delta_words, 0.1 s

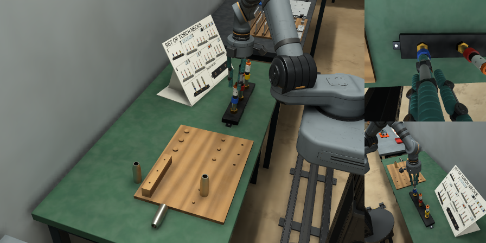R 218 735 1297, 0 100 0, -37 0 93, 29. Base. Camera 892, 0 58 82, 100 0 0

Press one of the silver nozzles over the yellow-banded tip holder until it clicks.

R up 17 tipaway 0 open 13 B500500500
